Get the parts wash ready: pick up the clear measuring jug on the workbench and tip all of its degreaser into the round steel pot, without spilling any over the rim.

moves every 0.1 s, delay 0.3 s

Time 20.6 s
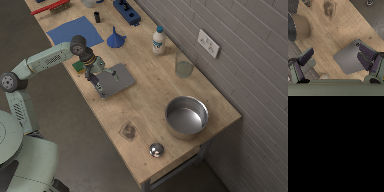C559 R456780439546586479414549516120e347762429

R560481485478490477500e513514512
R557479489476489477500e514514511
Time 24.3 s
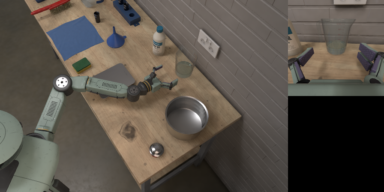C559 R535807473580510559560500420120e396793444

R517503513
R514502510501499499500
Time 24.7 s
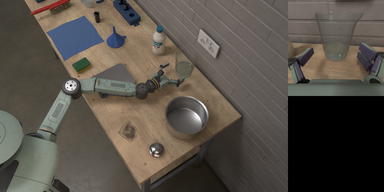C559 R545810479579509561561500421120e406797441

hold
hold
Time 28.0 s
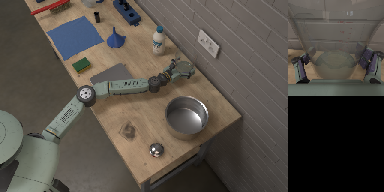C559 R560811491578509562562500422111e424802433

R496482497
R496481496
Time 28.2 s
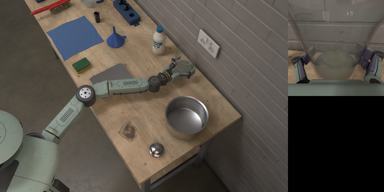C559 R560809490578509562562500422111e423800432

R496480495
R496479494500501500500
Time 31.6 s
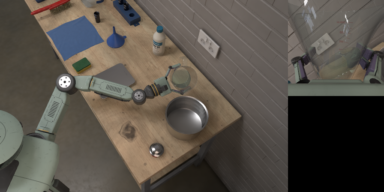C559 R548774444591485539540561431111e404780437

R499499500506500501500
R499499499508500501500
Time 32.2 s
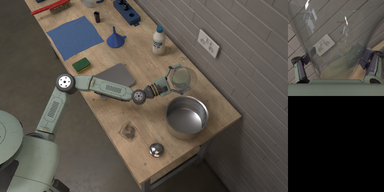C559 R548774443591483538539566436111e403780437

R500498498511500501500
R500498498511500501500
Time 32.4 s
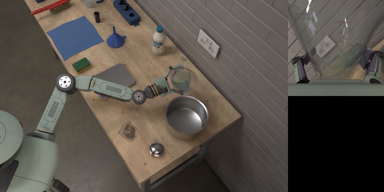C559 R548773443591480536539571441111e403781438

R500498498510500501500
R501498498508500501500
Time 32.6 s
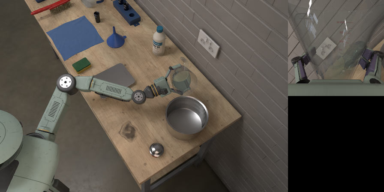C559 R548773443591478535539576447111e403783439

R500497497507500501500
R500496496506500500500
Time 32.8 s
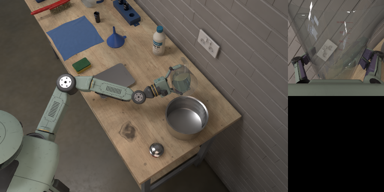C559 R548773442591476533538580454111e403783438

R500497497506500500500
R500498498505500500500
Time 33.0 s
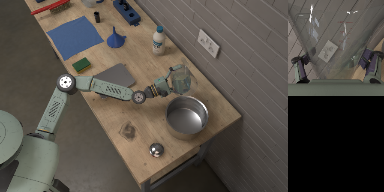C559 R548773442591475531537583458111e403782438

R500498499504500501500
R500498499504500501500
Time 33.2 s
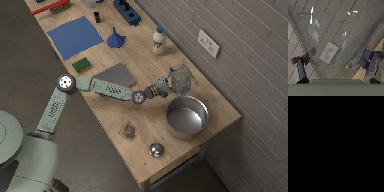C559 R548772441591473530537585462111e403782438

R500498499504500500500
R500499498503500500500
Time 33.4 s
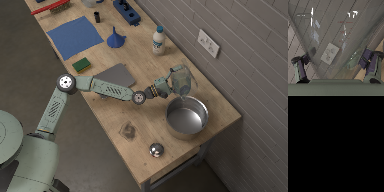C559 R548772441592472529537586466111e403782438

R500499498503500500500
R500498497503500500500
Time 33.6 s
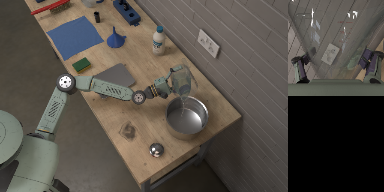C559 R549772441592472528536587468111e403781438

R500497498503500500500
R500497498503500501500
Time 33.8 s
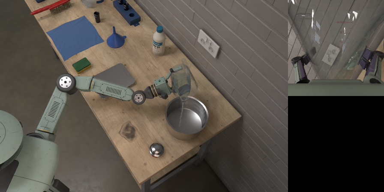C559 R548772441592471528537588470111e403782438

R500498499504500501500
R500498498504500500500
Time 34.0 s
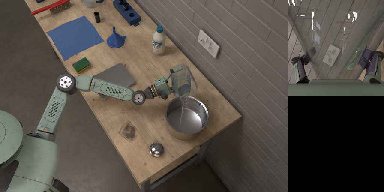C559 R549772440592471527537589472111e403781438

R500499498503500500500
R499499498503500500500
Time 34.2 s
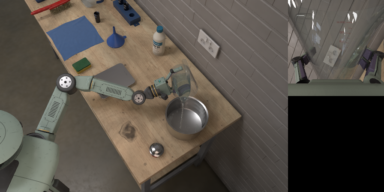C559 R549771440592470526536590474111e403781438

R499498498503500500500
R500498498504500500500
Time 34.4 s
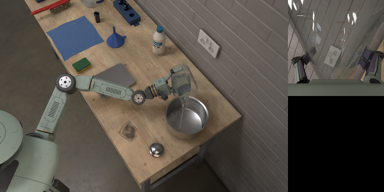C559 R549771439592470526536590477111e403781438

R501498497504500500500
R501498498503500501500
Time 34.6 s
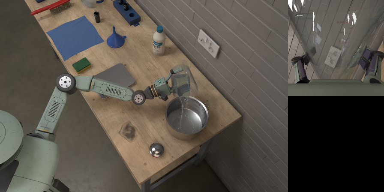C559 R549771439592470525536591479111e403780438

R500497498503500501500
R500497498503500500500
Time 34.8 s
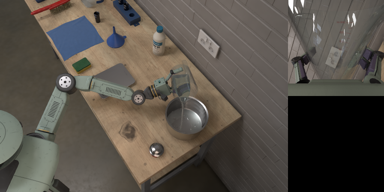C559 R548771438592469524536591481111e403780438

R500498498503500500500e500505502
R500499498503500500500e500509503
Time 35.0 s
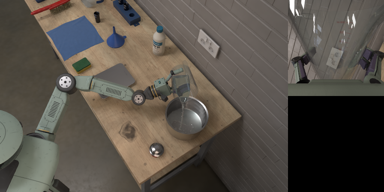C559 R549771438592469523536592484111e403780438

R500498498503500500500e499508503
R500498496504500500500e500506502
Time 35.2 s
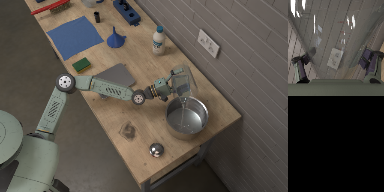C559 R549770438592468523535592486111e403779437

R500498497504500500500e500503501
R500499497503500501500e499502501
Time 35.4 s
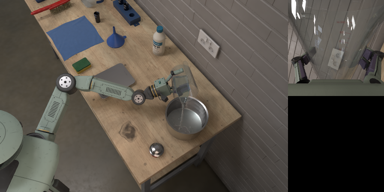C559 R549770437592468522535593488111e403781438

R500498498503500501500
R500498497503500500500
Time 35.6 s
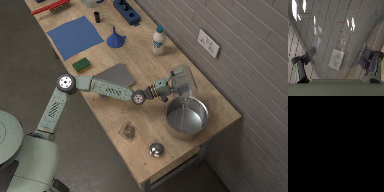C559 R549769437592467521535593490111e403782438

R500498497504500500500
R501498497504501500500
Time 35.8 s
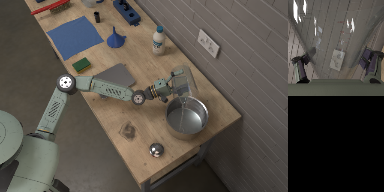C559 R549769436592467520535593492111e403783439

R501498497503501500500
R501499497503500500500
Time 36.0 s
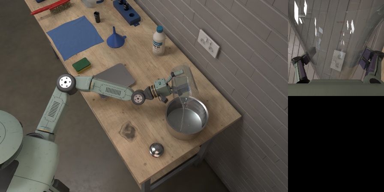C559 R549769436592467520535594495111e403783439

R500499497503500501500
R500499497503500501500
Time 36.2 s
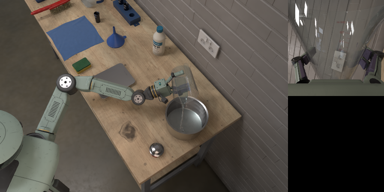C559 R549769435592467518534594497111e403783439

R500498497503500500500
R501498496504500500500
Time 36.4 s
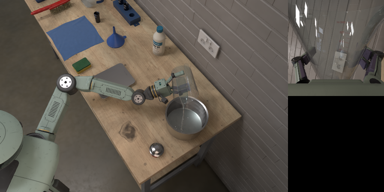C559 R549769434592466518534594499111e403783439

R501498497504500500500
R500497497503500500500
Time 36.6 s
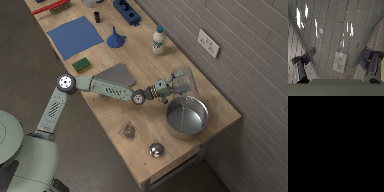C559 R549768434593467517534594501111e403782438

R500497498503500500500
R500498497503500500500
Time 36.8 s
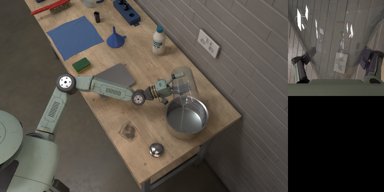C559 R549768433593466516534594504111e403782438

R500498498503500501500
R500498497503500501500
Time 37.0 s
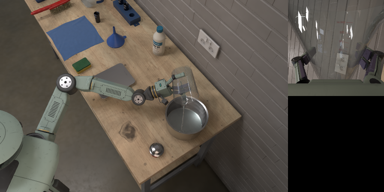C559 R549768432593466515534594506111e403781438

R500497497504500500500
R500497495505500500500
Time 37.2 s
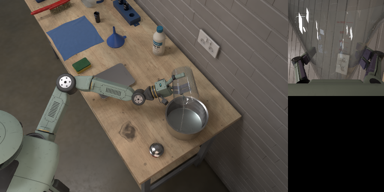C559 R549767432593465514534594508111e403781438

R501496494506500500500
R500495492507500501500e500497499
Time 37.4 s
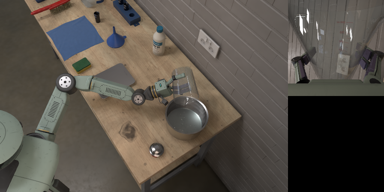C559 R549767431593466514533594510111e403780437

R500495492508500501500
R500495491509500501500e500500500
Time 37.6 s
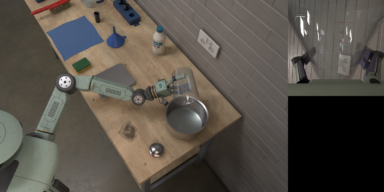C559 R549766431593465512533593514111e403780437

R501495490510500500500
R501495490510500500500
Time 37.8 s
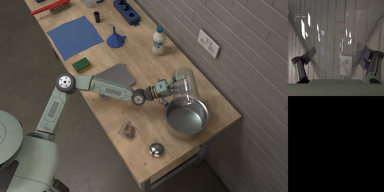C559 R549765429593465511533593518111e403779437

R501495490509500501500
R501496489509500501500
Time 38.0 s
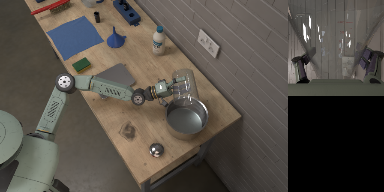C559 R549765427593465508532592524111e403779437

R501496489509500501500
R501497490508500501500
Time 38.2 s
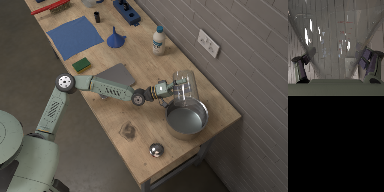C559 R550764425593465506532590531111e403778437

R501497492506500501500
R501498493505500500500
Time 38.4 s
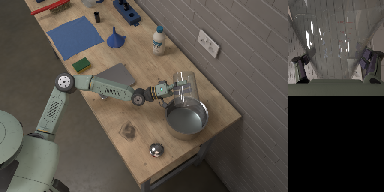C559 R550763423594465504531588536111e404776436

R500498495504500500500
R500499497503500500500
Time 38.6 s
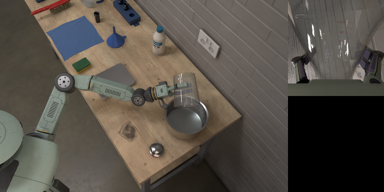C559 R550762421594466502531586542111e404775435

hold
hold
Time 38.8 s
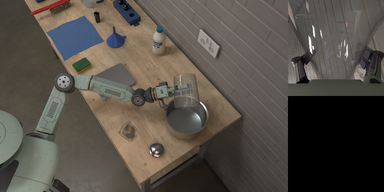C559 R550762420594466501530584545111e404774434

hold
hold
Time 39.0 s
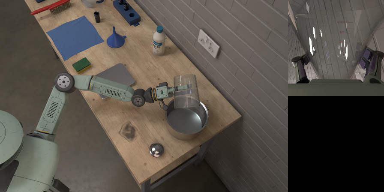C559 R550762419594466500530583547111e404773434

hold
hold
